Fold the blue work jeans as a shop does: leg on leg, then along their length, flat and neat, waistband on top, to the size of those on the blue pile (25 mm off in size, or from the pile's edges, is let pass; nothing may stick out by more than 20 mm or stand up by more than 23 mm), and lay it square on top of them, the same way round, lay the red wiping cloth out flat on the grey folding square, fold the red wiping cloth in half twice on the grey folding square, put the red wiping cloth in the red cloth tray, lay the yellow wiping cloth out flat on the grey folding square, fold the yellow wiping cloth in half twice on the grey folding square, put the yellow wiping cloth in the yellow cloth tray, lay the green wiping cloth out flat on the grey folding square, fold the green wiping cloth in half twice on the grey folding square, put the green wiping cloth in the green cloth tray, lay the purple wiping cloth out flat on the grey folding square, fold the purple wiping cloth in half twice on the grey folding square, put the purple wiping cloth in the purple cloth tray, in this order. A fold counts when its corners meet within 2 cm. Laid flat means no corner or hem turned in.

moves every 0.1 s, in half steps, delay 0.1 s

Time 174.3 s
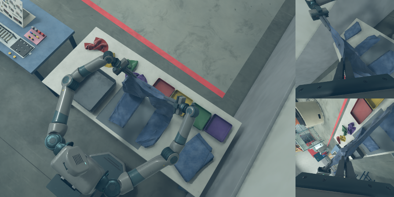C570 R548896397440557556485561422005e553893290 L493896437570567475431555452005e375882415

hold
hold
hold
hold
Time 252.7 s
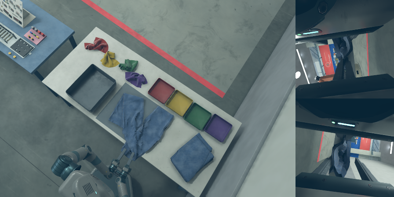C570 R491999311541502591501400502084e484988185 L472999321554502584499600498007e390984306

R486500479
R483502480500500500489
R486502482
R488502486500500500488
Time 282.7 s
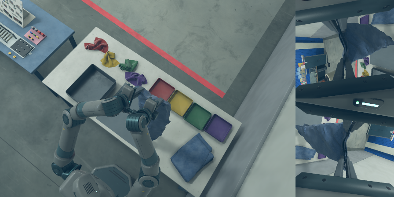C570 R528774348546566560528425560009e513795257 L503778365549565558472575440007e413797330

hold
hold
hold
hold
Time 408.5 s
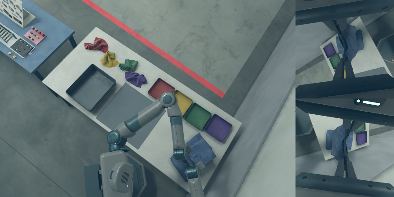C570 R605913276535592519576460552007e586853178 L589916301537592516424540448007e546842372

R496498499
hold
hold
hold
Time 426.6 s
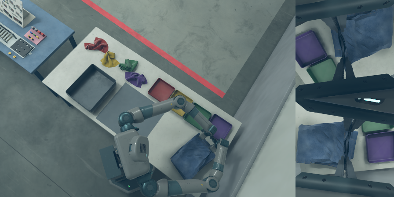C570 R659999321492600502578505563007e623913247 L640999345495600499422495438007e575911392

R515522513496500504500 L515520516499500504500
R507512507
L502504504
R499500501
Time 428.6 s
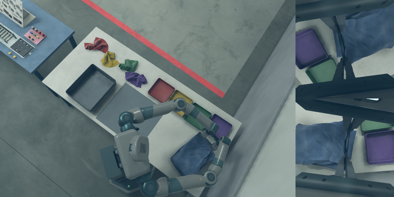C570 R662999324490599501578508562007e622916255 L642999347492600498422493438007e576914389

R453446465504500490500 L455446467505500488500
R446436461505500488500 L449438461506500487500
R441432457506500487500 L446434459506500487500
R443430456508500488500 L443432459506500487500
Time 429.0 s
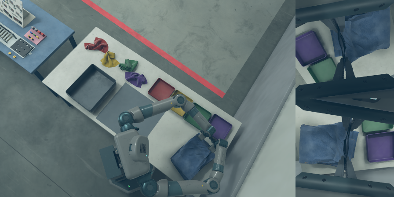C570 R656996319496600503578501563007e623910243 L636995342499600501422500438007e574907395

R447432457508500488500 L446434461505500488500
R453438463507500490500e497462432 L452440464504500490500e499452507
R462450471504500493500 L459452471504500493500
R471464479503500494500 L471464479504500496500
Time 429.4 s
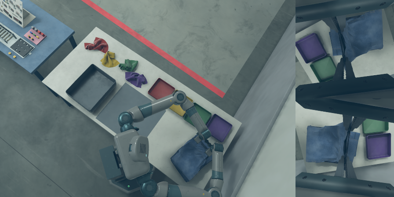C570 R648986312503600507578493562007e623904228 L628985336505600505422507438007e573899398

R481478488 L481478488
hold
hold
hold
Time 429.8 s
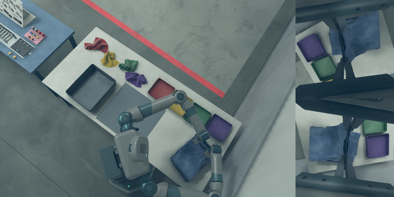C570 R646982310505600508578491562007e623900223 L626982334507600506422509438007e573895398

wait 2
R497496503 L496496502
R497498506 L497496506 B499499499
R499498513500498500500 L499496513 B497498498
R501498517 L501496517499498499500 B496497497
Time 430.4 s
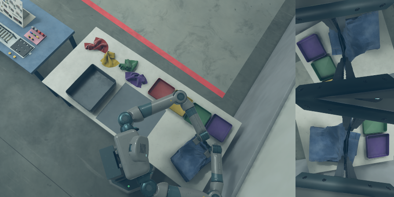C570 R646982310505600508578491562007e623900223 L626982334507600506422509438007e573895398

R503496524 L501496523 B495496496
R504496531501498499500 L501498528500496500500 B494495495
R506498538 L503498535 B493494495
R508498542501496499500 L505498542501496499500 B492493494
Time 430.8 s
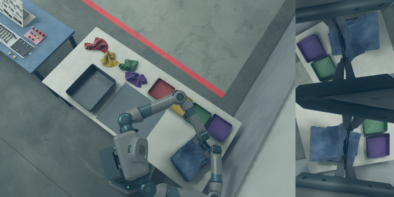C570 R645982309504600508578492562007e621901222 L625982333507600505422509438007e572895397

R508498548500496500500 L506498546501496499500 B491492493
R509496552500496500500 L506498549 B491491492
R511496556500496500500 L505496554500496500500 B490491492
R513496560501494499500 L507496558500496500500 B489491491
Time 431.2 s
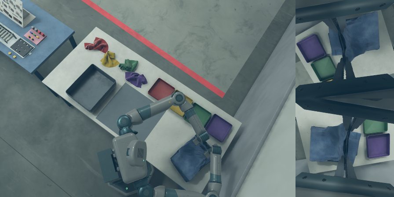C570 R645982309504600508578492562007e618901222 L625982333507600506422509438007e570895394

R513498566 L508498562500494500500 B488490491
R513496569500494497500 L509496565500494500500e483500531 B488489490
R515498570 L510498566500494500500 B487489490
R515498570500494497500e498502585 L510496569500494500500 B487489489
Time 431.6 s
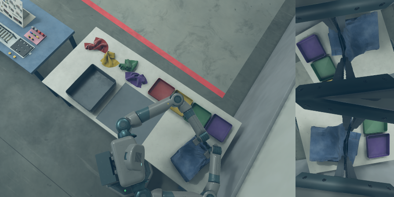C570 R645982309504600508578491562007e614902223 L625982332507600506422509438007e567896392

R515498573501494499500 L510498569501494499500 B487489490
R513496574501494499500 L510498572501494499500 B487489490
R515498573500494500500 L510498572501494499500 B487489490
R515498573 L510498572500494500500 B487489489
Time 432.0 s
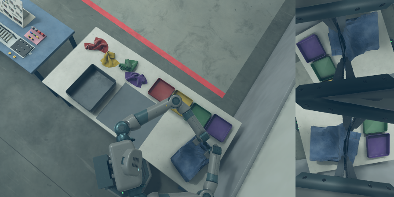C570 R645982309504600508578491562007e608902225 L625982332507600506422509438007e563895389

R516496571501494499500 L510496569500494500500 B487489489
R515496570 L510498566 B487489490
R514496567501494499500 L508496562500496500500 B488490491
R513498563 L508496559501496499500e485500522 B489490491
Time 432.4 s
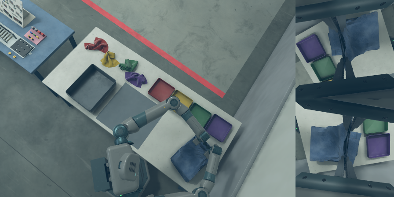C570 R645982309504600508578492562007e602904228 L625982333507600506422509438007e560896385

R511498562500496497500 L507498558501494499500 B489491491
R511498556500496497500 L510498555 B490491492
R509498552500496497500 L508498551500496500500 B491492493
R509496546501496499500 L506496546500496500500 B492493494
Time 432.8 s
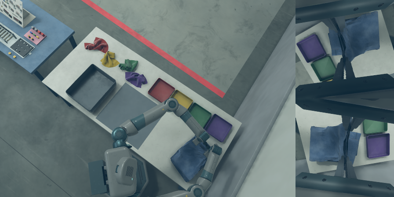C570 R645982309504600508578491562007e595905233 L625982333507600506422509438007e556896382

R508498542 L505498539 B492494494
R506496535501496499500 L503496535500496500500 B493495495
R503496530 L503496530 B495495496
R504496522 L502496521 B496496497
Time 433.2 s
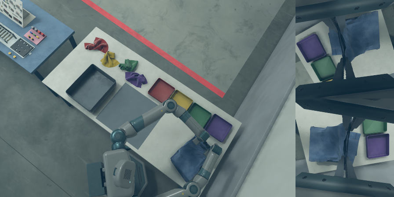C570 R645982310504600509578491562007e588906237 L625982334507600506422509438007e554896380

R504498517 L502498515 B497497498
L500498508 B498499498
hold
R497496500499500499500 L499496501
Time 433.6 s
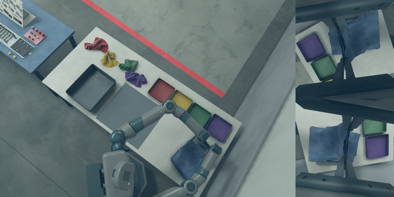C570 R646982311505600509578491562007e585906241 L625982334507600506422509438007e553897379

hold
hold
hold
hold
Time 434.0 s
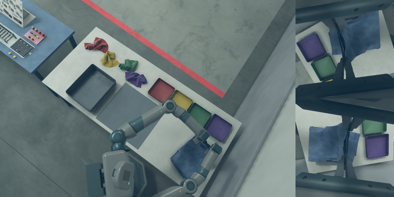C570 R646982311505600508578491562007e584906242 L626982335507600506422509438007e553897379

R491492492 L493492493
R487486488 L490486491
R478474480 L481476482501500499500
R470464473501500499500 L473464476
R463452463 L463454466
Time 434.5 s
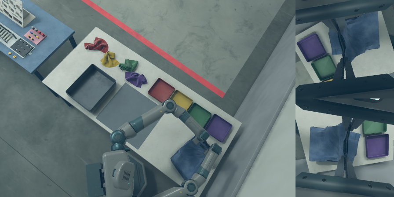C570 R645981310505600508578491562007e586905239 L625981334507600506422509438007e553896380

R456444460501500499500 L456446460500500497500
R450436454503500497500 L448438456501500496500
R444428452 L444434452
R438424446503502497500e516454412 L441430449503502497500e496454499
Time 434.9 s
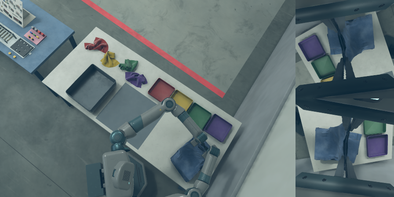C570 R639973305507599509577489562007e590901226 L619974329508599506422510438007e551892382

R437422445 L440430448503502497500
R435426443501502499500 L440430448
R437428445501500499500 L440432448501500496500
R440432448501500499500 L443434450
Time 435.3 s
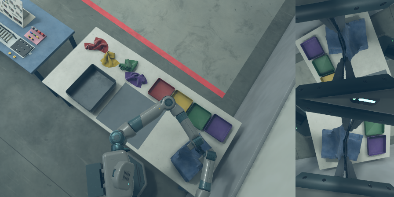C570 R630962297509599510578487562007e592893211 L610963321511599507422513439007e550884382

R441436452503500497500 L445438453501500496500
R443438453503502497500 L448440456503502497500
R444438454504502496500e494462441 L450438457504502496500
R447436451503502494500 L450438457504502496500
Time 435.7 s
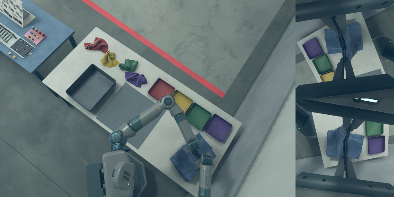C570 R621952290511599511578484561007e592887200 L602954314513599508422515439007e549878381

R448436453503502494500 L448436456504502493500
R445436453504502493500 L447438457504502493500e502452477
R446436456504502493500 L446440456504502493500
R444442457504502493500 L447446457504502493500
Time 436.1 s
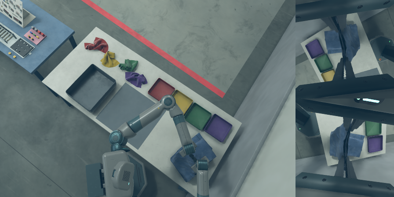C570 R613943283515598512578481560007e591881190 L594944307517598510422519440007e549871378

R446452459504502493500 L449454458505502491500
R449466458505502494500 L450464460
R450476460505502494500 L452474461504502493500
R450488460503502494500 L452486461503502494500
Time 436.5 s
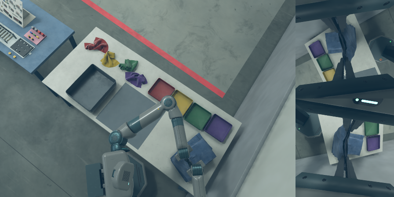C570 R605935276519597515577476558007e589876182 L586937301521597512423524441007e550864374

R447496460503502494500 L452498461503502494500
R449504461500502494500 L454506464503502494500
R454510464500502494500 L459514465503502494500
R468518473 L469520475501502496500
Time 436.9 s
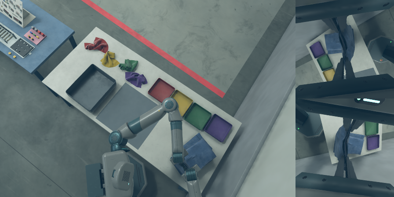C570 R598934270523596516577472557007e587875175 L579936295525596513423528442007e552861369

R479524484 L479528484
R488532495 L491536495e510520498
R496538502499500501500e506520503 L496544502499500501500
R500540506 L499542504
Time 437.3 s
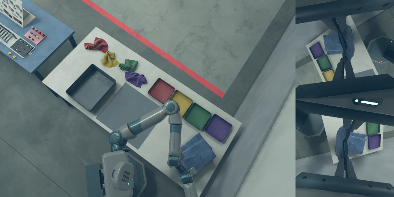C570 R594938266524596516577471557007e587877172 L576940291527595513423529443007e554862366

R502534504 L499534504499500501500
R500522503 L499522504
hold
L497502500
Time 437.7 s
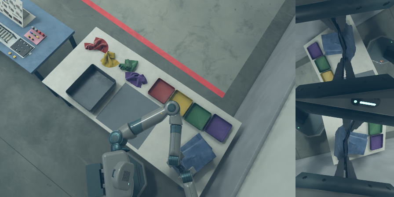C570 R594944267523596515577472557007e587879173 L576946292526596513423528443007e555865366

hold
hold
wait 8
R506502505499500501500 L505500507499500501500
R513508512499500504500 L512506514497500503500
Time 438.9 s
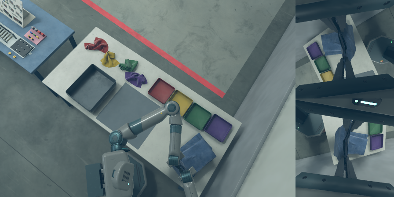C570 R594944267523596515577472557007e587880173 L576947292525596513423528443007e555866367

R529518524497500506500 L527514527497500506500
R543526536498500509500 L539522538496500507500
R552530544496500507500 L550526546495500509500
R555534547496498510500 L553528549495498509500
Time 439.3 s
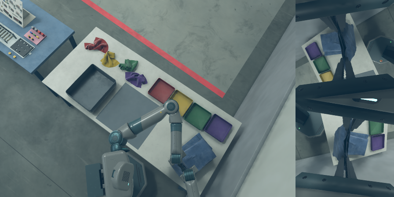C570 R598947270520597514578475557007e589882176 L580949295523597511422525443007e554869370

R550534546496498507500 L550530546495498509500
R547532543496498507500 L546530542496498507500
R543534539497498506500 L543532536496498507500
R543534536497498506500 L541532535497498506500
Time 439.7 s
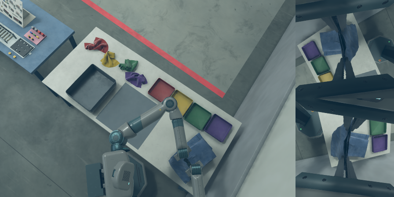C570 R607952277515598511579481559007e591886185 L588954302517598509421519441007e552875377

R541536535497498506500 L540534534497498506500
R540536534497498506500 L538536532497498506500
R538536532 L537538531497498506500
R537538534499498504500 L537540531
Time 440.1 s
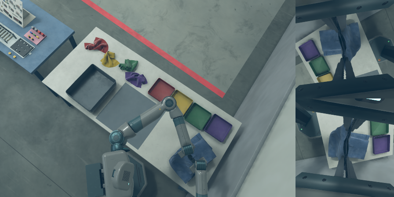C570 R614958283511599510579486560007e592890193 L595959308513599507421515440007e551880379

R538540532499498504500e502522554 L534540531499498504500
R540540534 L534540531497498503500e500528506
R541540535499498501500e501528558 L537540531497498503500
R541538535499498501500 L538538532499498501500
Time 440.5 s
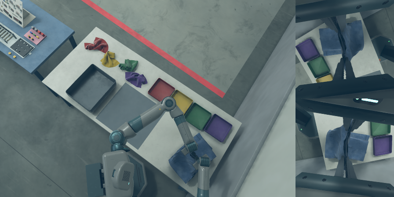C570 R620965288508599509578489561007e593894200 L601966312510599506421512439007e551885381

R540542534 L538540532
R538542532 L538542532501498501500
R538542532501500501500 L538540532
R538542532 L538540532
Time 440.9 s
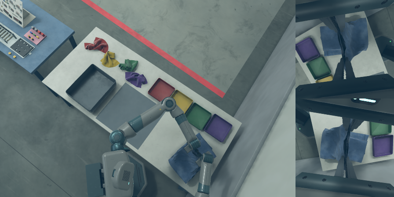C570 R627971294506599508578490562007e593898208 L607973318509599506422510438007e552888381

R538542532501498501500 L537540534500498500500
R538542532 L538540535
R538540532 L538542535500498503500
R538542532 L540542534
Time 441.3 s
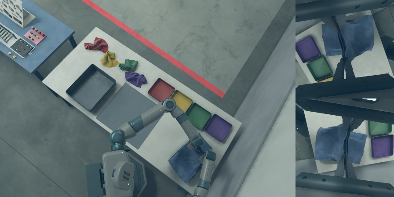C570 R633978299505600508578491562007e591903217 L614979323508600506422510438007e552893381

R541546535501500501500 L544542535
R544546538 L546544536501500501500
R540544534 L543540533503500500500
R534536528503500500500 L537534528503500500500
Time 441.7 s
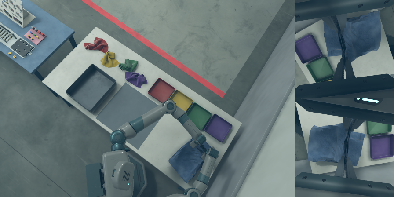C570 R640986305504600509578492562007e589908229 L621986329506600506422509437007e553898379

R521524516 L525520517
L512508508
hold
hold
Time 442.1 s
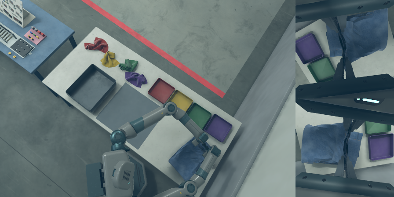C570 R645991309503599510578492562007e585912239 L626991333506600507422509438007e555901377

hold
hold
hold
hold
